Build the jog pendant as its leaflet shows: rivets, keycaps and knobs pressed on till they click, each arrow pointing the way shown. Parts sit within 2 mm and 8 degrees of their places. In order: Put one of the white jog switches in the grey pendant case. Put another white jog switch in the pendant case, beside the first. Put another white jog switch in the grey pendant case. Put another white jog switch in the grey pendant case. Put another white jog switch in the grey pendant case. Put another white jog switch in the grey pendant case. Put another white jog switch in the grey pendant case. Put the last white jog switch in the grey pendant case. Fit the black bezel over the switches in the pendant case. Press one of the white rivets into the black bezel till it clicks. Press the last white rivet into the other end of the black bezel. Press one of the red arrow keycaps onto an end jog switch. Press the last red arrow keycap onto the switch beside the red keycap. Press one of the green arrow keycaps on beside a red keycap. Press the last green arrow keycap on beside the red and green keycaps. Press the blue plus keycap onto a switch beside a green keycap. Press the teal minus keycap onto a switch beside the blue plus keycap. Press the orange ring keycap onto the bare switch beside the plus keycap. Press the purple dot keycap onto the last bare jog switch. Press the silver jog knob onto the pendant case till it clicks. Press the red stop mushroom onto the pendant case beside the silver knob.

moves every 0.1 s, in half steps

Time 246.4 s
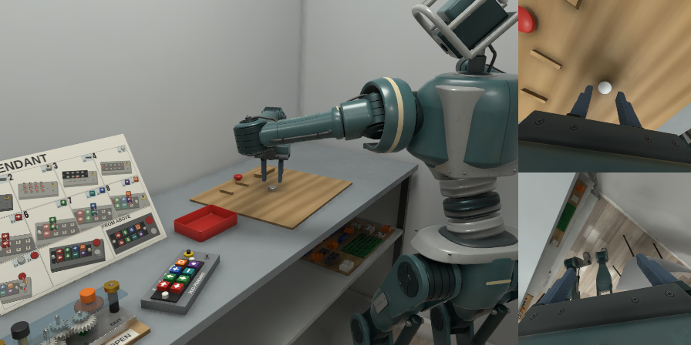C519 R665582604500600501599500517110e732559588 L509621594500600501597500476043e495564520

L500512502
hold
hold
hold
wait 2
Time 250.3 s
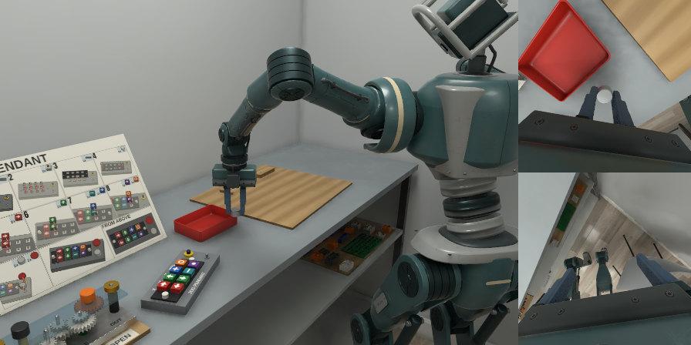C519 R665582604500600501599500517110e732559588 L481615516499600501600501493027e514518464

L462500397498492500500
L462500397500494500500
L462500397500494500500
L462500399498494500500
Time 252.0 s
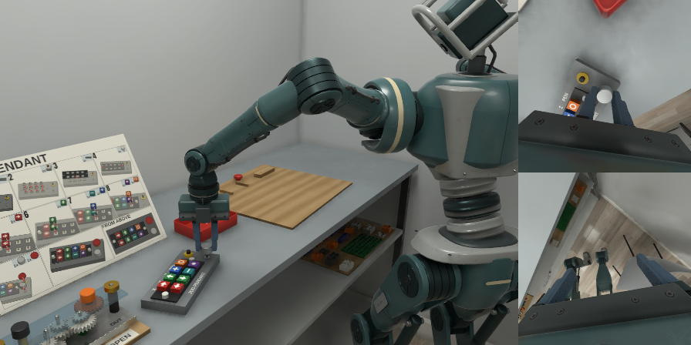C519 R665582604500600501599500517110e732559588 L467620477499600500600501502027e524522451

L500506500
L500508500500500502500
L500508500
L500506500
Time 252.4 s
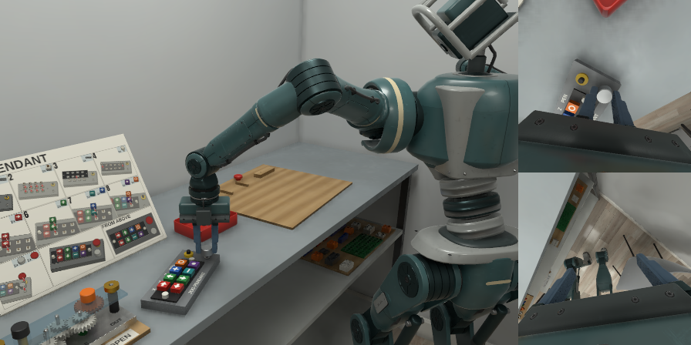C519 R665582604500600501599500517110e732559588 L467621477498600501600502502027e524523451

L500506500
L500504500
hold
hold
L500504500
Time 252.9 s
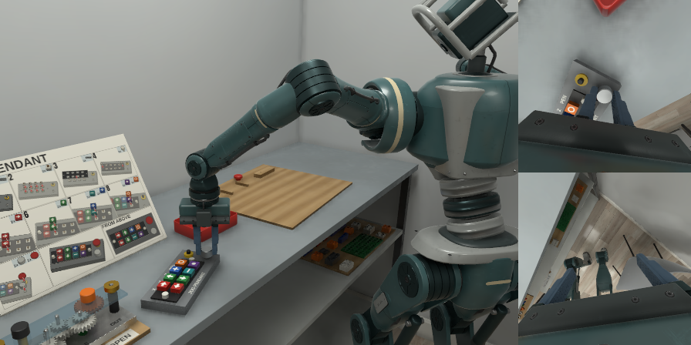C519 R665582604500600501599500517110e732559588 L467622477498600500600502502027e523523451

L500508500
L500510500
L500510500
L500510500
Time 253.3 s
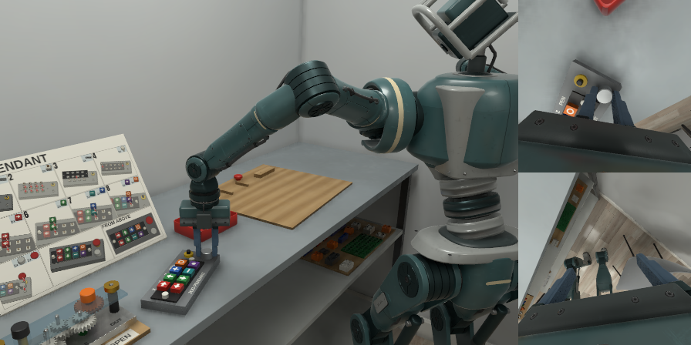C519 R665582604500600501599500517110e732559588 L467623477498600501600502503027e523524452

L500514500
hold
hold
L500506500
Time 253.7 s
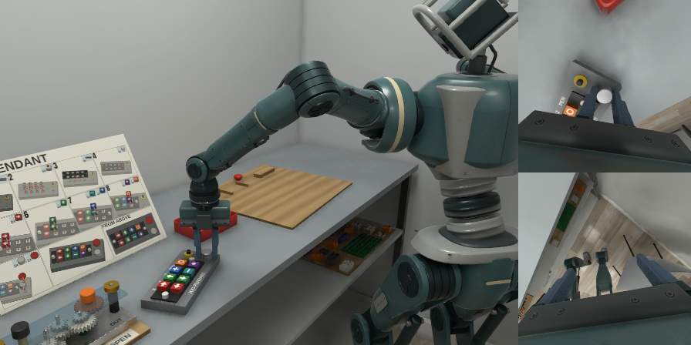C519 R665583604500600501599500517110e732559588 L467624477498600501600502503027e523524452

L500502500500500498515
L500502500500500500508
hold
L500498500500500500500
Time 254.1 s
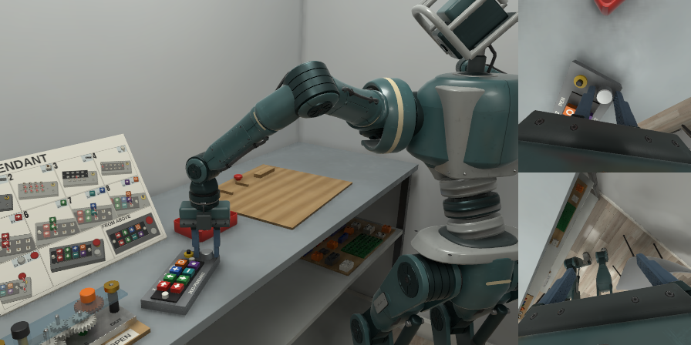C519 R665582604500600501599500517110e732559588 L467624477498600501600502502035e523524452

hold
L500500500
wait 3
L500490500
L500478502
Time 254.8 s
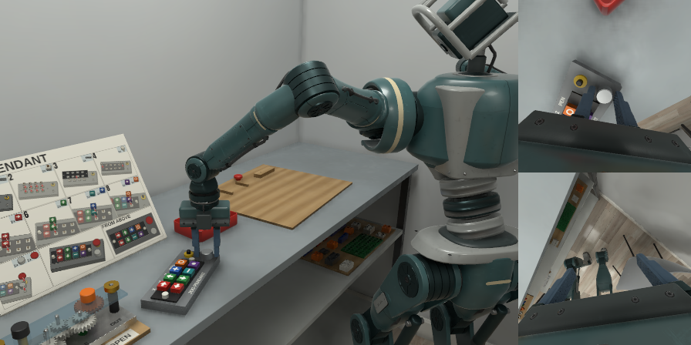C519 R665582604500600501599500517110e732559588 L467624477499600501600501502035e523523452

L501468506
L503466516500498500512e510486498
L505476544500494500500e495488509
L506490572500492500500e478490524
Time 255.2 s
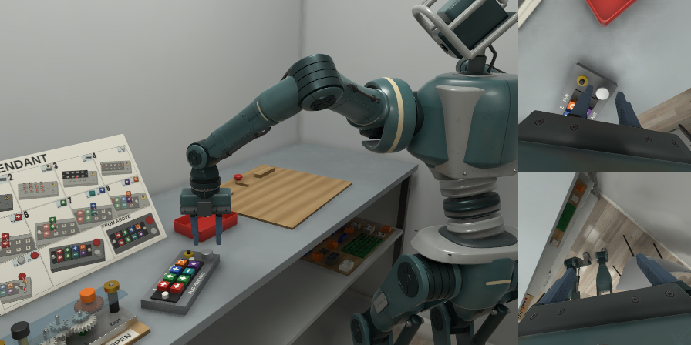C519 R665582604500600501599500517110e731559588 L468617481498600501600502504046e524520452

L508500594500492500500e464492537
L510502604500490498500e458498542
L510500606500488498500e457502544
L510500606500488500500e459504544
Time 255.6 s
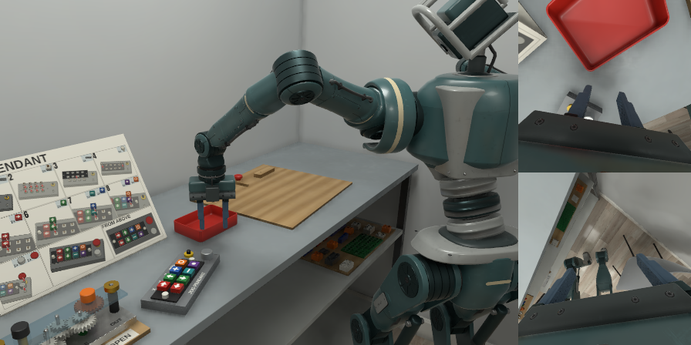C519 R665582604500600501599500517110e732559588 L469617502499600500599501512047e516519461

L510500606500488500500e457512546
L508500606500490500500e455520548
L508500608500490500500e456526550
L508500606500488500500e458532552
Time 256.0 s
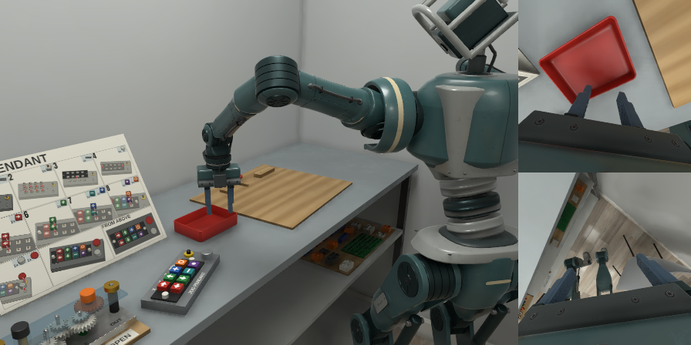C519 R665582604500600501599500517110e732559588 L471617522499600500598501518047e506523471

L510500608500488500500
L510500606500490502500
L508500608500490502500
L508500608500488500500
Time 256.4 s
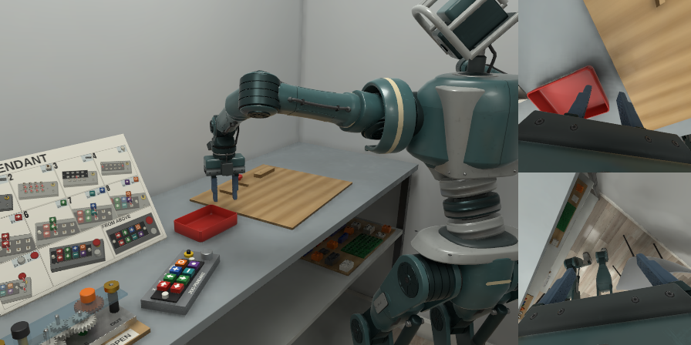C519 R665582604500600501599500517110e732559588 L473617548499600500596501528047e498532483

L508500608500488500500
L508500606502490500500
L508500608502490502500
L508498606500488502500
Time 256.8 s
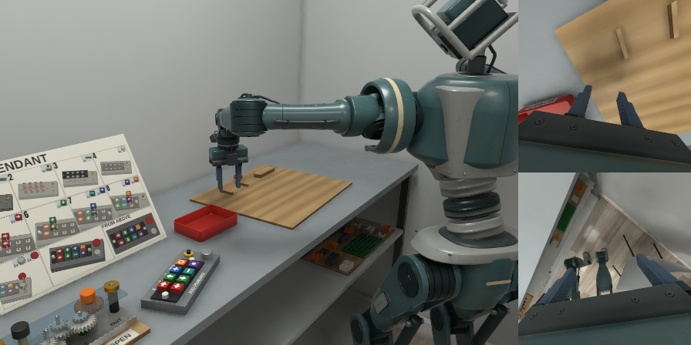C519 R665582604500600501599500517110e731559588 L475617571499600500593500536047e493548499

L510498608500488500500
L510500608500490500500e508556604
L509500610500490502500e517544609
L508498608502490502500
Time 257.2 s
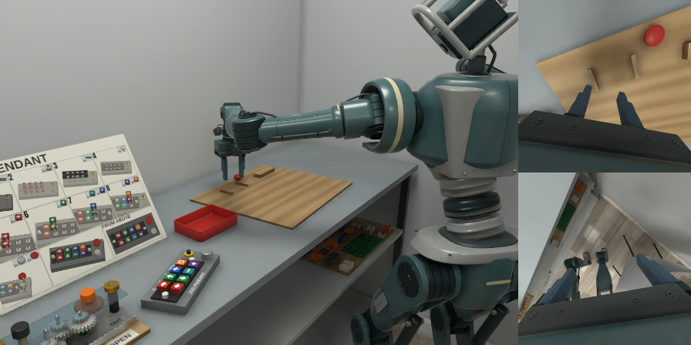C519 R665582604500600501599500517110e731559588 L477616594500600500590500544047e494561521

L510500608502490502500
L508500606500488502500
L508506596500490502500
L505516576500492502500
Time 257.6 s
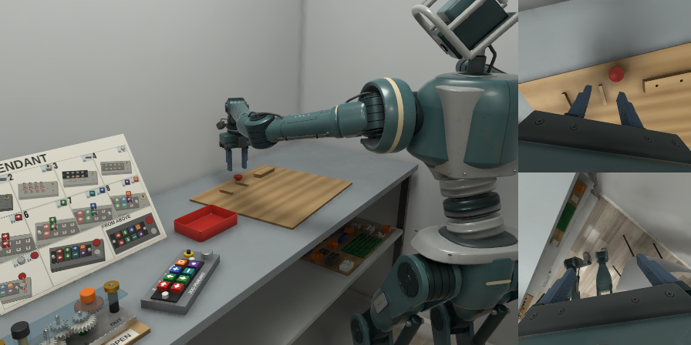C519 R665582604500600501599500517110e731559588 L479617615500600500586500551047e503565544

L502524546502496502500
L499526520
L496520503
L498512500
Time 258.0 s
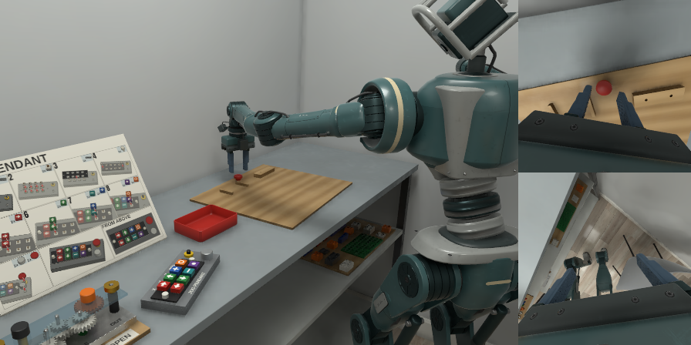C519 R665582604500600501599500517110e731559588 L480622622500600500585500552047e508566552

hold
hold
hold
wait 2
L498508500
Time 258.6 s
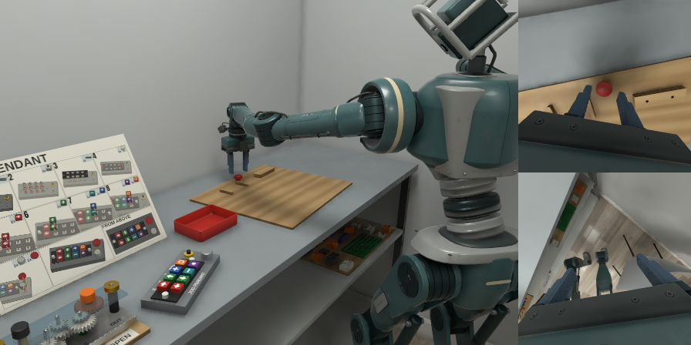C519 R665582604500600501599500517110e732559588 L480622622500600501585500552047e508566551

L498514500
L500522500
L500524500
L498518500
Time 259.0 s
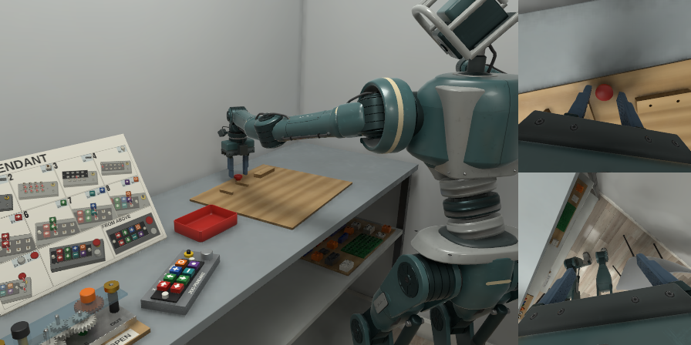C519 R665582604500600501599500517110e732559588 L480626622500600501585500552047e508567552

L498510500
L500504500
hold
L500500500500498500460
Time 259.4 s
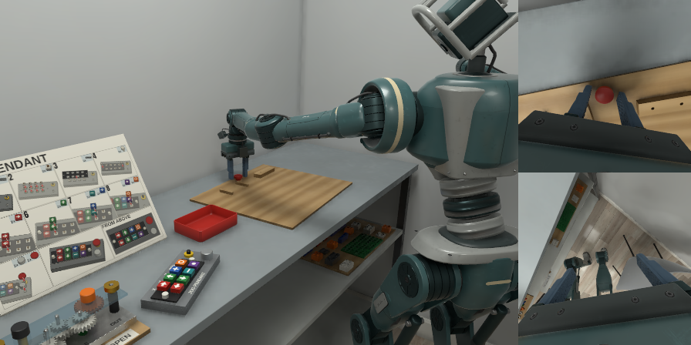C519 R665582604500600501599500517110e732559588 L479628622500600501585500552047e509568552

L500500500500498500460
L500500500500500500460
L500500500500500500465
hold
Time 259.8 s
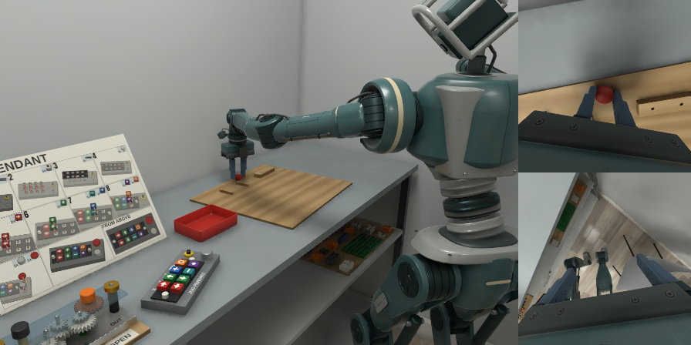C519 R665582604500600501599500517110e732559588 L479628622500600501585500553031e509568552

hold
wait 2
L500490500
L500476498
L499452492
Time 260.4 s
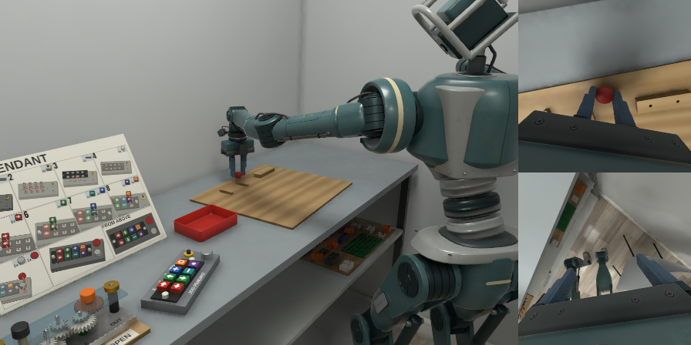C519 R665582604500600501599500517110e732559588 L479624621499600501585500553031e508567552

L496436478
L492444451
L487468421
L483488399
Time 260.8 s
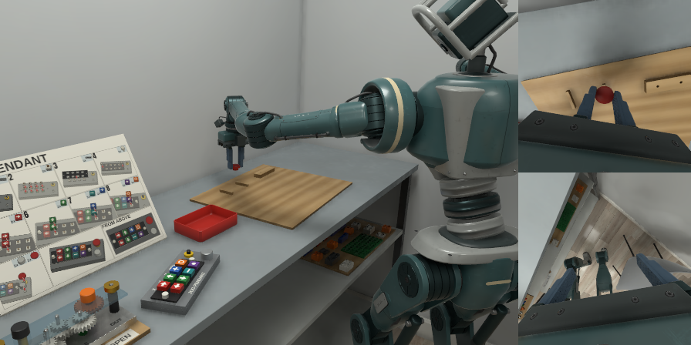C519 R665582604500600501599500517110e732559588 L477614609499600501585500553031e501564540

L484498393
L484502393
L482502394
L481502392498500498500
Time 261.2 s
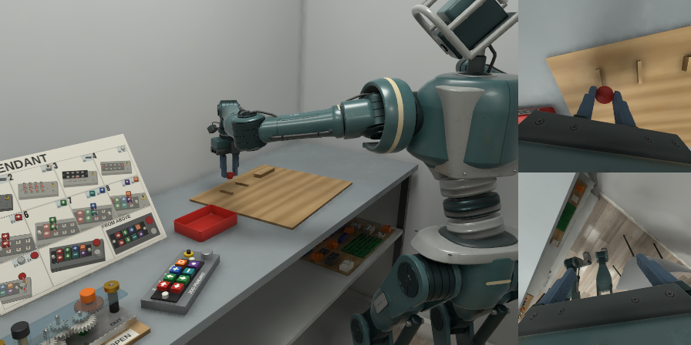C519 R665582604500600501599500517110e732559588 L473614587499600501585501553031e493559516

L481502392
L483502391
L483500391
L483500391
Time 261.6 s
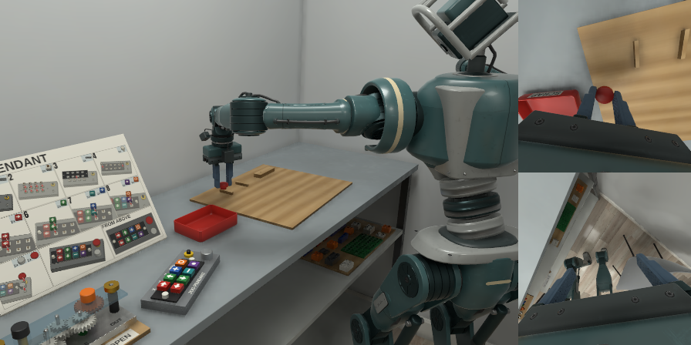C519 R665582604500600501599500517110e732559588 L470614567499600501585501553031e493545496

L482500394
L482500394
L482500396500500498500e530446440
L481500392e533454442
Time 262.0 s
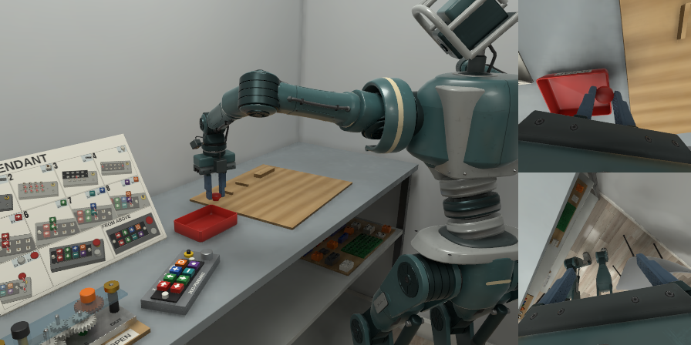C519 R665582604500600501599500517110e732559588 L466614541499600501585501553031e499531482

L482500394e534460448
L482500396e535464453
L482500396e535472455
L482500394e535478455
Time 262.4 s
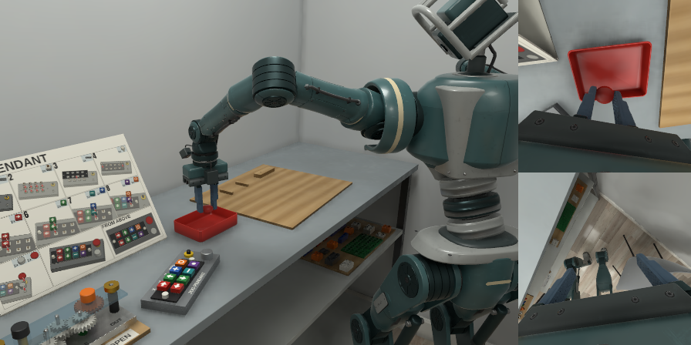C519 R665582604500600501599500517110e732559588 L462614519499600500585501553031e506523472

L482500396e533484458
L482500394e532490460
L482500394e530496462
L482500396500498500500e528500465
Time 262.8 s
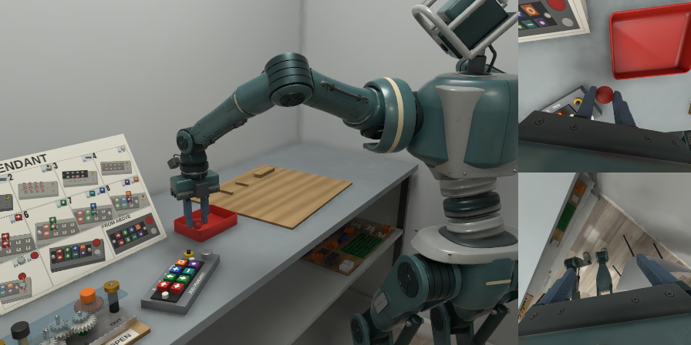C519 R665582604500600501599500517110e732559588 L458614496499600500585501553031e513521463

L483500399e525506467
L484504418
L490508441
L495516468
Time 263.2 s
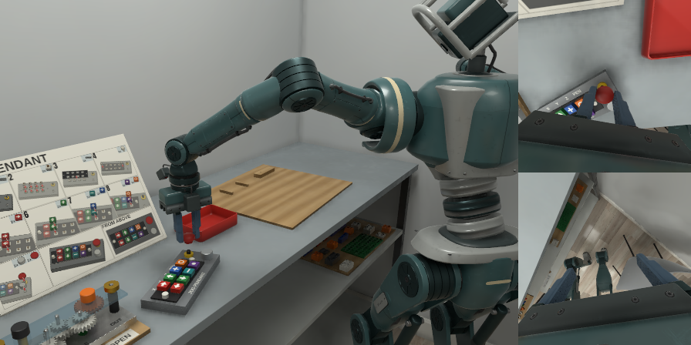C519 R665582604500600501599500517110e732559588 L456615481499600500585501553031e517523458

L498518488
L498516500
hold
L500504502
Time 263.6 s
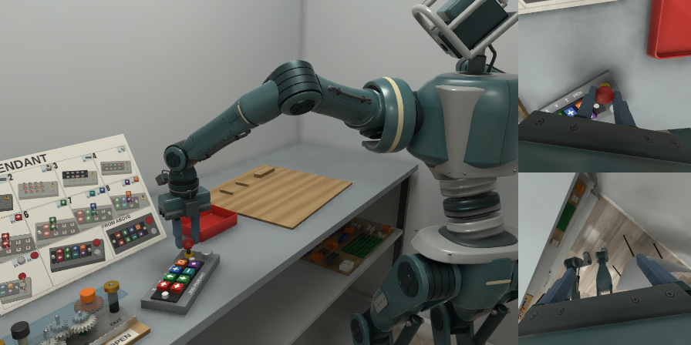C519 R665582604500600501599500517110e732559588 L455618480499600500585501553031e516524458

hold
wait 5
L502504498
L502508498
L500508500
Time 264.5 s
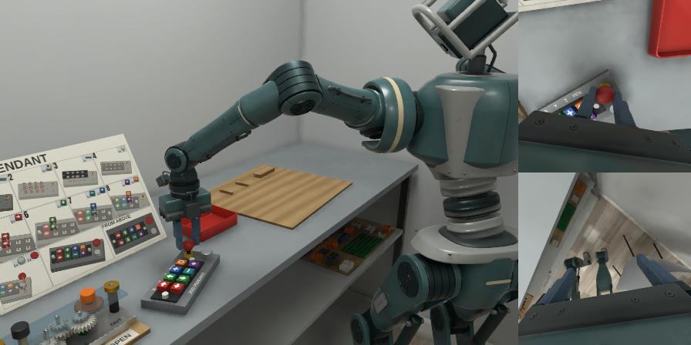C519 R665582604500600501599500517110e732559588 L456619479499600500585501553031e516524458

L500508500
L500508500
L500508500
hold
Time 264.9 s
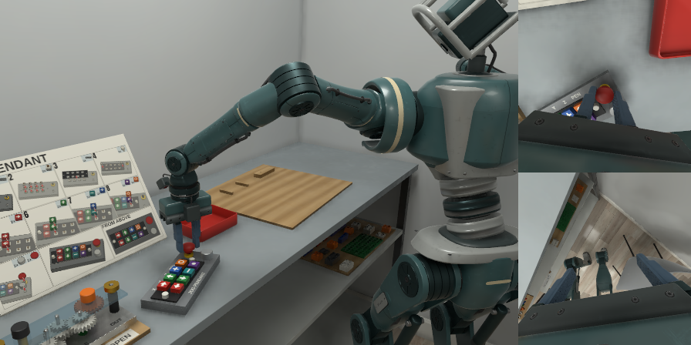C519 R665582604500600501599500517110e732559588 L456621479499600500585501553031e515525458

hold
hold
L500504500
L500506500
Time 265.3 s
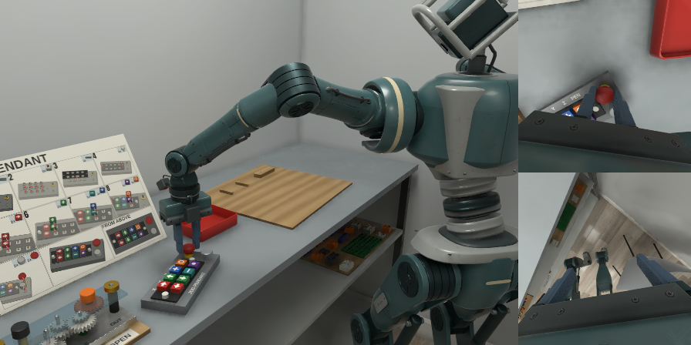C519 R665582604500600501599500517110e732559588 L456621479499600500585501553031e515525458

L500508500
L500508500
L500512500
L500514500
hold
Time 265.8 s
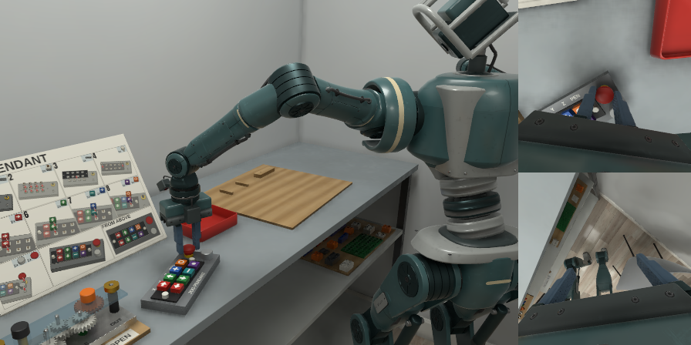C519 R665582604500600501599500517110e732559588 L456622479498600500585501553031e515525458

hold
L500506498
L500502498500502500514
L500500500500500500508
hold
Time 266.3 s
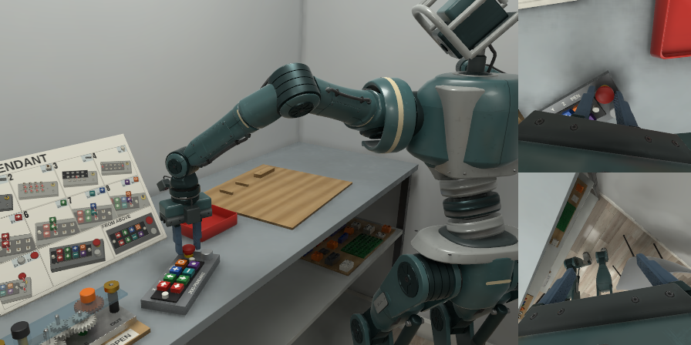C519 R665582604500600501599500517110e732559588 L456622479498600500585501553039e515525458

L500500500
hold
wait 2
L500492500
L500480500
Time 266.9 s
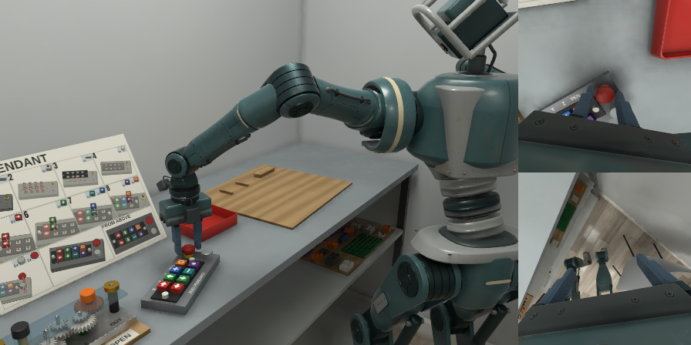C519 R665582604500600501599500517110e732559588 L456622479499600500585501553039e515525458

L500460500
L497440496500500500540
L490426488500500500540e524478488
L482422479500500500540
